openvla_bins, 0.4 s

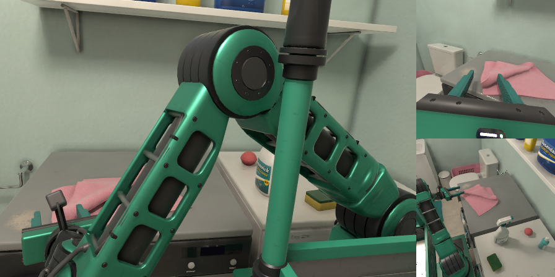R -319 163 662, -50 -7 86, 87 -8 49, 70. Camera 1266, 7 -96 -28

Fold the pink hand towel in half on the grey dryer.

128 122 126 125 129 125 139
